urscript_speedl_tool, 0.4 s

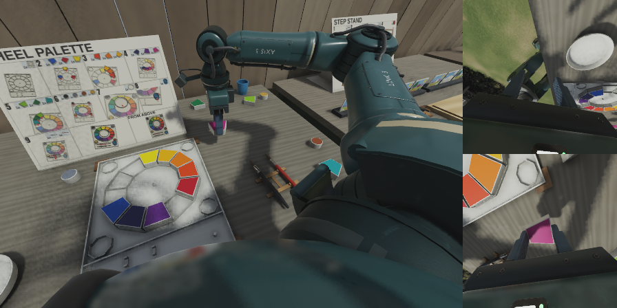R -39 306 419, 0 100 0, -19 0 98, 46. L -415 224 -86, 36 93 -12, 7 10 99, 58. Base. Head -39 46. Camera 380, 0 72 70, 100 0 0

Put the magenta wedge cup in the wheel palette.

speedl(in_tool([0.036, -0.061, -0.005, 0.01, 0.00, 0.72]), a=5) # right
rq_move(155) # right
speedl(in_tool([0.000, 0.000, 0.000, 0.00, 0.00, 0.00]), a=5) # left
rq_move(120) # left
set_base([0.000, 0.000, 0.000])
set_head([0.00, 0.00])
